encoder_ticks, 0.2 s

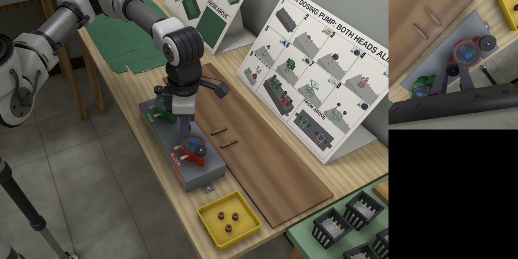R joints -46 98 80 128 78 93 -54, 592 -119 107, 0 0 -100, -48 -88 0, 25. Torso joints 630. Base. Camera 350 -630 706, 32 60 -73, 89 -46 0
1523,3162,2962,3501,2932,3103,1435,25,630,0,0,2048

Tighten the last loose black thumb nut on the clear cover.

1527,3131,2947,3500,2947,3135,1743,15,631,0,0,2048
